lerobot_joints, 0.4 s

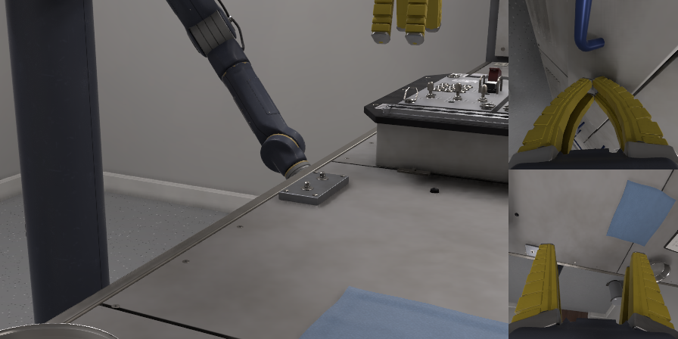R joints 80 64 -76 86 124 -117 72, 591 -529 1030, 0 -1 -100, -20 -98 1, 110. L joints 24 38 -76 69 -130 -6 122, 522 220 541, 58 -53 -62, 75 6 66, 0. Camera 540 -1278 1103, -13 95 -27, 99 13 0
{"right_j1.pos": 79.7, "right_j2.pos": 64.1, "right_j3.pos": -75.6, "right_j4.pos": 86.2, "right_j5.pos": 123.9, "right_j6.pos": -116.6, "right_j7.pos": 71.8, "right_grip.pos": 100, "left_j1.pos": 23.6, "left_j2.pos": 38.1, "left_j3.pos": -76.4, "left_j4.pos": 69.1, "left_j5.pos": -129.5, "left_j6.pos": -5.6, "left_j7.pos": 121.5, "left_grip.pos": 0}

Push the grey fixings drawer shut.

{"right_j1.pos": 79.7, "right_j2.pos": 64.1, "right_j3.pos": -75.6, "right_j4.pos": 86.2, "right_j5.pos": 123.9, "right_j6.pos": -116.5, "right_j7.pos": 71.8, "right_grip.pos": 100, "left_j1.pos": 27.1, "left_j2.pos": 35.8, "left_j3.pos": -79.0, "left_j4.pos": 65.1, "left_j5.pos": -137.9, "left_j6.pos": -6.3, "left_j7.pos": 132.5, "left_grip.pos": 0}
